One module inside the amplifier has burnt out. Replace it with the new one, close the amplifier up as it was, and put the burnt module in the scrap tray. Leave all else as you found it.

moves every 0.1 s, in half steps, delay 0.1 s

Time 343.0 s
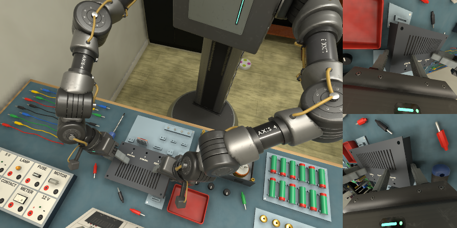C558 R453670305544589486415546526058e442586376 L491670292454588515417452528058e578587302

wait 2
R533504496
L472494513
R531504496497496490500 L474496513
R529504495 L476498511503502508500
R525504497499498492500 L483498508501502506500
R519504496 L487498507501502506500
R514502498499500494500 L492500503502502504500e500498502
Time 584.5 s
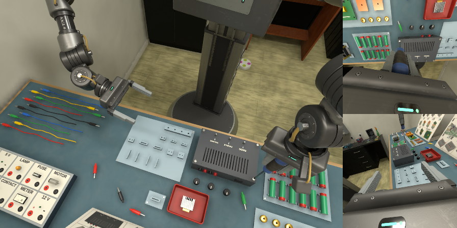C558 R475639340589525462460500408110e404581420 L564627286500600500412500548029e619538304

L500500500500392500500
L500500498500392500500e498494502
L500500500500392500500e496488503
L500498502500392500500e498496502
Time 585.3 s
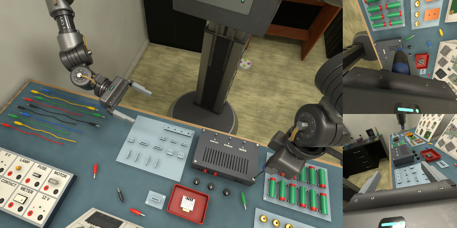C558 R475639340589525462460500408110e404581421 L564627286500600500444500417029e619539304

L500498500500392500500e500502500
L500500502500392500500e502510498
L500498502500394500500e500494500
L500500500500412500500e498490502
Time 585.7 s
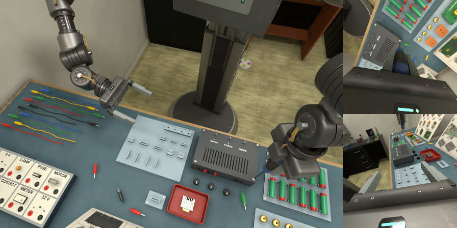C558 R475639340589525462460500408110e404581421 L564627286500600500505500400029e619539304

L500498500500434500500e500494502
L500500500502464500500e502502500
L500500500500486500500e502500500
L502500500500498500500
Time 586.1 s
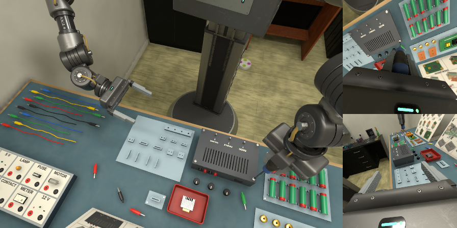C558 R475639340589525462460500408110e404581421 L564627287500600500558500419029e619538304

hold
hold
L500502502
L500506502
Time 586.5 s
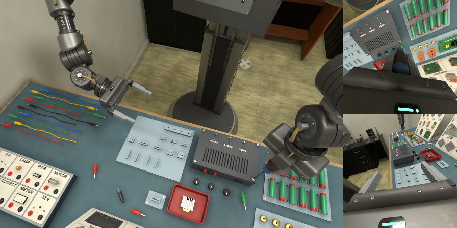C558 R475639340589525462460500408110e404581421 L564627286500600500559500419029e619538304

L500508500
L500508500
L500506500
L500504502500502500500
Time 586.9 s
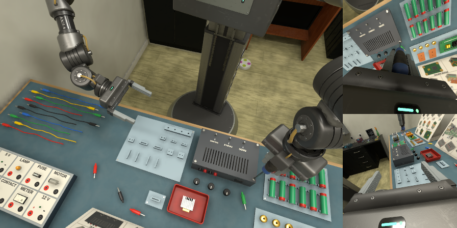C558 R475639340589525462460500408110e404581421 L564629287500600500559500419029e619539303

L500504500500520500500
L500502500500542500500
L500502500500572500500
L500502500500594500500e496486503
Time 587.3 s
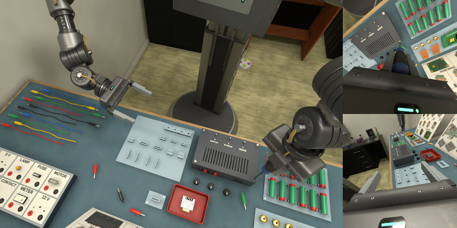C558 R475639340589525462460500408110e404581421 L564629287500600500548500412029e619539303

L500502500500606500500e494484503
L500502502500608500500e494486503
L500502502500610500500e494488501
L500502500500610500500e494490503
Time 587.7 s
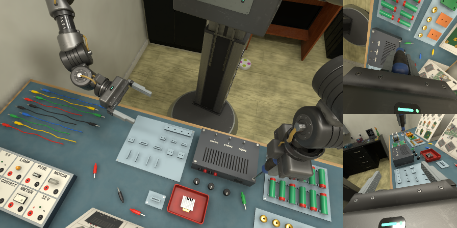C558 R475639340589525462460500408110e404581420 L564629287500600499474500403029e618536304

L500502500502610500500e500504498
L500502500500608500500e502508498
L500500500500608500500
L500500500500610500500
